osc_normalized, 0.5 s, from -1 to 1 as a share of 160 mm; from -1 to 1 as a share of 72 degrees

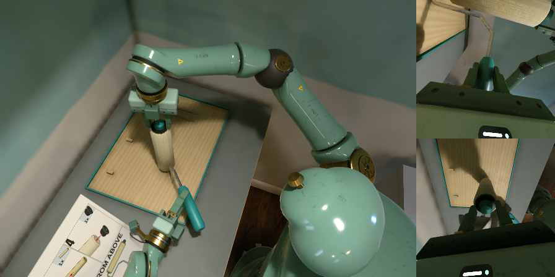R 586 -106 286, 0 -1 -100, -88 -47 0, 42. L 443 -12 150, 7 -100 0, 0 0 100, 31. Base. Camera 271 217 911, 24 -48 -84, -86 -51 5

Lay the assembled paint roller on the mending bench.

[0.003, 0.000, 0.001, 0.001, 0.002, 0.213, 0.24, 0.000, 0.000, 0.000, 0.000, 0.000, 0.000, 0.61, 0.000, 0.000, 0.000]
